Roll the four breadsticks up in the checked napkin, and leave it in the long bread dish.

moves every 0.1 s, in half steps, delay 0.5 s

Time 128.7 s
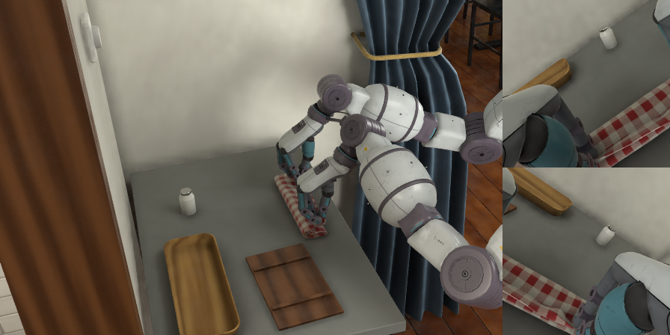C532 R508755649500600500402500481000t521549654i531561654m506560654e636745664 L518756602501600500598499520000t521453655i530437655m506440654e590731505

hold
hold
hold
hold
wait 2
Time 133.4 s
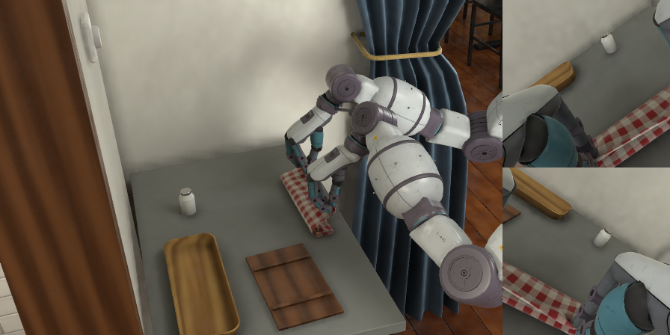C532 R515749650500600500402500481000t521549654i531561654m506560654e639745666 L525750603501600500598500520000t521453655i530437655m506440654e590731506

hold
hold
hold
hold
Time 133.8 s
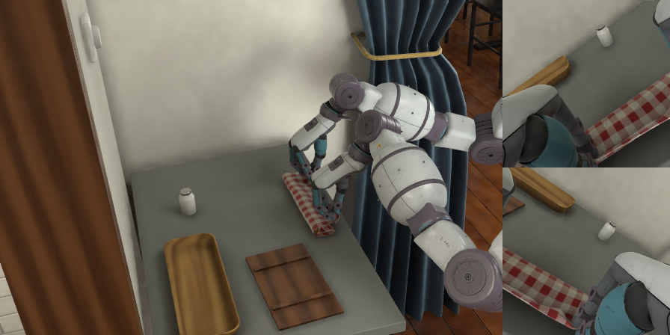C532 R517755650500600500402500481000t521549654i531561654m506560654e644747666 L527755603501600500598500520000t521453655i530437655m506440654e593733505

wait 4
R497498499 L497498499
R489488498 L489488498
R477478496 L477478496
R466472494 L468472495
R459472492 L460474491
R454478492 L456478491
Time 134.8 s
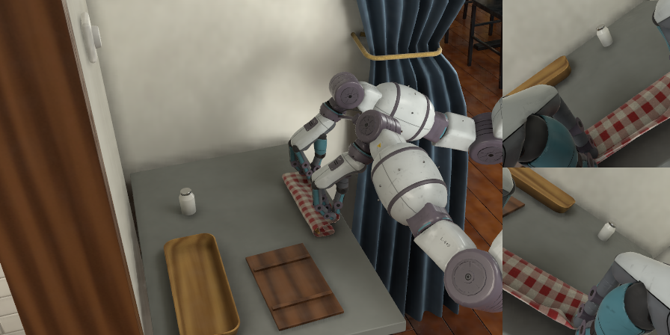C532 R517754650500600500402500481000t521549654i531561654m506560654e644747666 L527755603501600500598499520000t521453655i530437655m506440654e593733505

R452486491 L454484492e480478497
R450494491 L451492489e481478494
R448498492 L450500487
R449510489 L451510489
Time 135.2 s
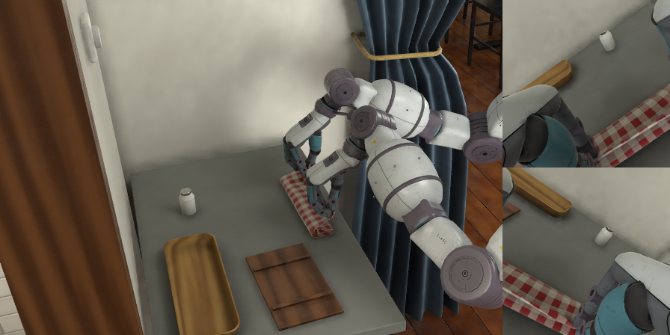C532 R512750649500600500402500481000t521549654i531561654m506560654e638745666 L523751603501600500598499520000t521453655i530437655m506440654e590731506

R453514490 L454514492
R460516491 L460516491
R468514495 L469514492
R481508496 L483508494
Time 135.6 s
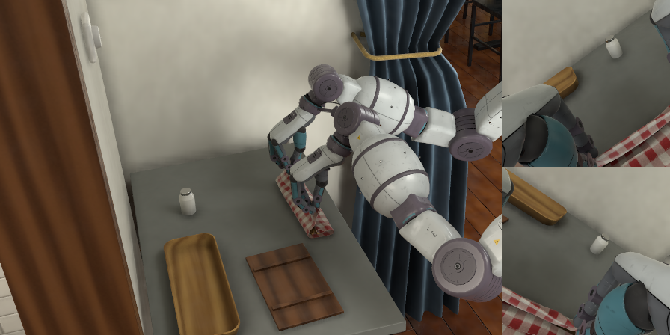C532 R502747648500600500402500481000t520549654i531561654m506560654e628741663 L513747601501600500598499520000t521453655i530437655m506440654e586726506

hold
hold
L500498500501500502500
L500500500
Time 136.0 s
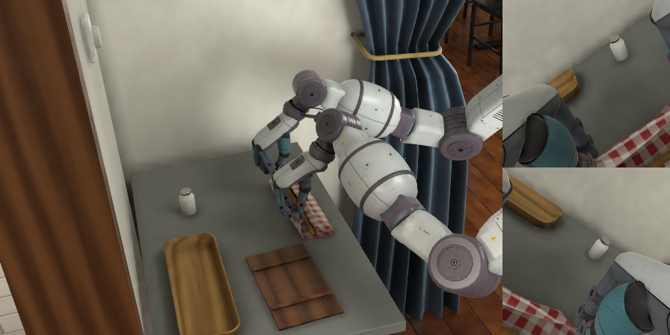C532 R491750645501600500402501481000t521549654i531561654m506560654e620738660 L503750599501600500598499520000t521453655i530437655m506440654e584724507

hold
hold
hold
hold
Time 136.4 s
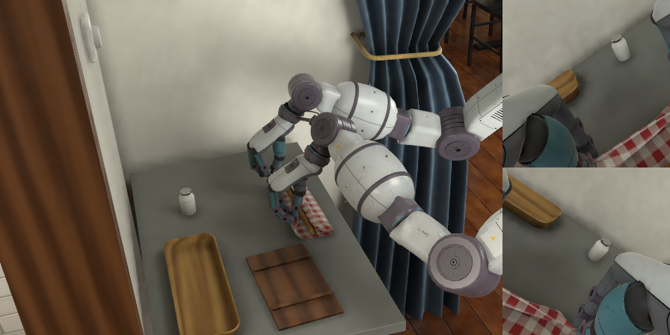C532 R489751645500600500402500481000t520549654i531561654m506560654e619737659 L501751598501600500598499520000t521453655i530437655m506440654e584724506

hold
hold
hold
hold
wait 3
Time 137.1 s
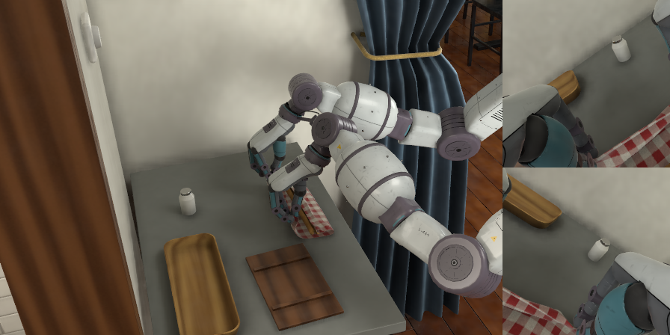C532 R489751645500600500402500481000t521549654i531561654m506560654e619737659 L501751598500600500598500520000t521453655i530437655m506440654e584724506

hold
hold
hold
hold
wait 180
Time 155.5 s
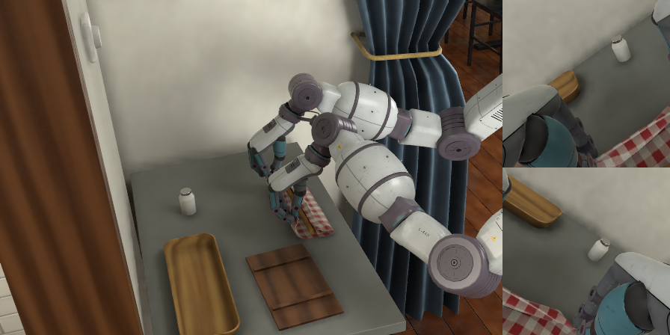C532 R489751645500600500402500481000t521549654i531561654m506560654e619737659 L501751598500600500598500520000t521453655i530437655m506440654e584724506

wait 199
R487508499 L484508497
R473516497 L468518495
R462522495 L455524494e488488502
R457524495 L448524492
R457518495 L448518492
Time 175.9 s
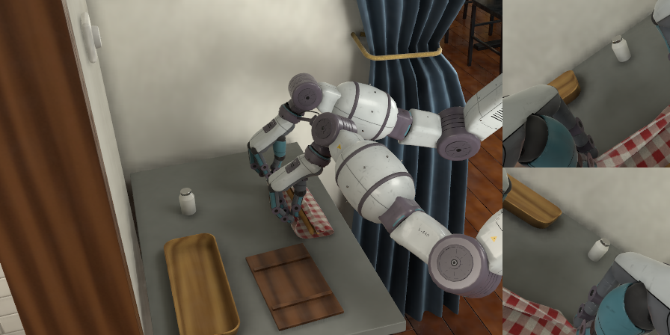C532 R489751645500600500402500481000t521549654i531561654m506560654e619737659 L501751598500600500598500520000t521453655i530437655m506440654e584724506

R459510494 L452514492
R459506494 L452506492
R460508496 L452504492
R464508496 L456506495
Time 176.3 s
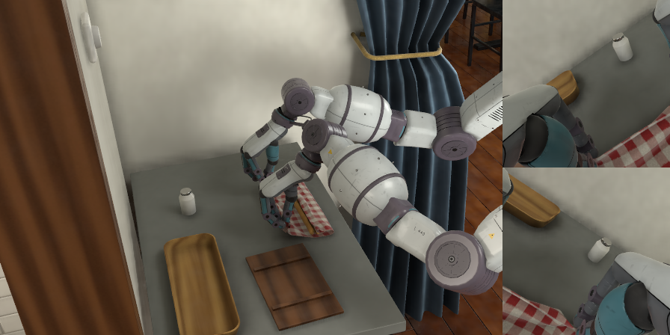C532 R483754644501600500402500481000t521549654i531561654m506560654e615736657 L493755597501600500598500520000t521453655i530437655m506440654e583723507

R473504497 L464506496
R494492500 L491492499
R517478504 L519478504e499498487
R540470509 L541468506
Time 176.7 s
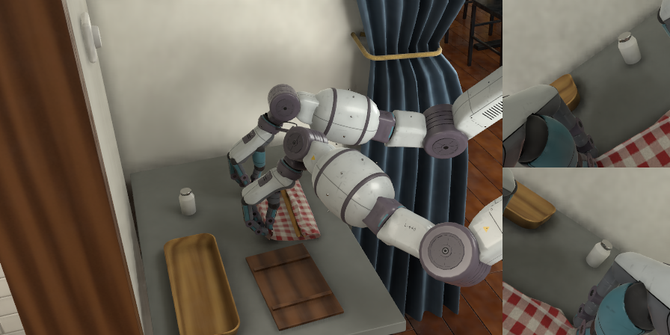C532 R474757643501600500402501481000t521549654i531561654m506560654e608732654 L483757595501600500598499520000t521453655i530437655m506440654e580720510

R552466508 L552464508
R555472509 L556472511
R552480512e534522515 L554480512
R550488513 L554486514
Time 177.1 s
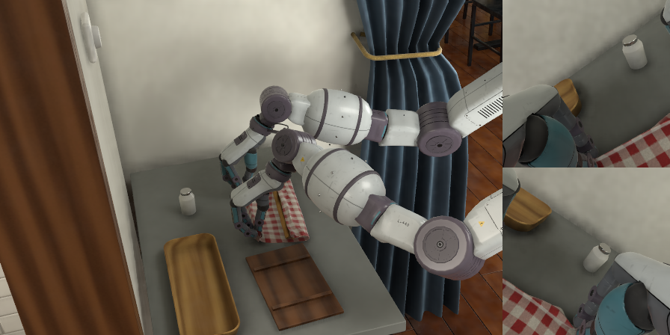C532 R470756643500600500402500481000t521549654i531561654m506560654e604729652 L478757595501600500598499520000t521453655i530437655m506440654e578717512

R550492513 L554488512
R545492511 L545488511
R535492508 L535490508e503502497
R527492505 L530492506
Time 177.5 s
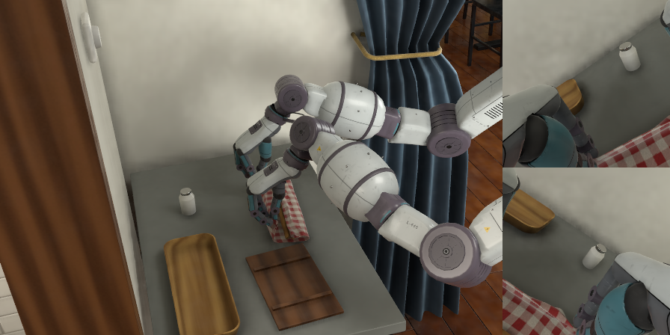C532 R481750645499600500402499481000t521549654i531561654m506560654e611733657 L489750597499600500598501520000t521453655i530437655m506440654e580719509

R525490503 L525488503
R525488503 L523488504
R526484505 L523486504
R524486506 L524486506
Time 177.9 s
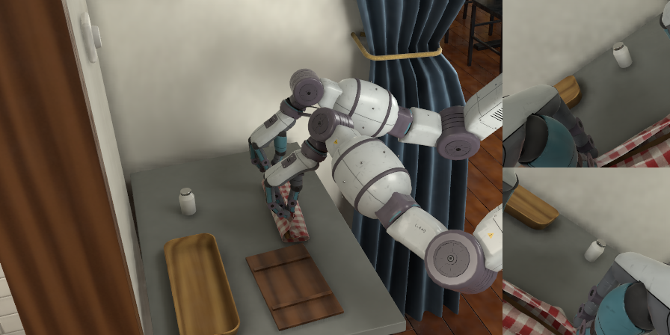C532 R491748647499600500402499481000t521549654i531561654m506560654e619737660 L499747599499600500598500520000t521453655i530437655m506440654e582723508

R521488505 L521488505
R512492504 L513492501
L504496500499500498500
hold
